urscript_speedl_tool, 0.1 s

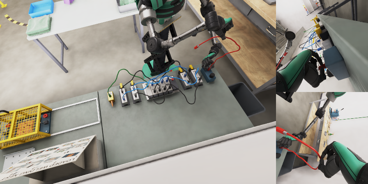R 443 569 617, 65 74 -20, 30 -1 95, 0, tips 17 38 108, 19 53 109, 7 46 62, -10 43 56, -22 42 51. L 490 914 644, 7 15 -99, 99 13 9, 2, tips 16 -34 107, 20 -57 109, 7 -45 62, -11 -43 56, -22 -41 51. Base. Camera 992, -8 89 45, 100 9 0

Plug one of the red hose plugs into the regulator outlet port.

speedl(in_tool([0.000, 0.000, 0.000, 0.00, 0.00, 0.00]), a=5) # right
rq_move(255) # right
set_thumb([0.000, 0.000, 0.000]) # right
set_index([0.000, 0.000, 0.000]) # right
set_middle([0.000, 0.000, 0.000]) # right
set_ring([0.000, 0.000, 0.000]) # right
set_little([0.000, 0.000, 0.000]) # right
speedl(in_tool([-0.009, -0.007, -0.008, 0.00, 0.00, 0.00]), a=5) # left
rq_move(255) # left
set_thumb([-0.019, 0.002, 0.001]) # left
set_index([-0.006, -0.011, 0.007]) # left
set_middle([0.000, 0.000, 0.000]) # left
set_ring([0.000, 0.000, 0.000]) # left
set_little([0.000, 0.000, 0.000]) # left
set_base([0.000, 0.000, 0.00])
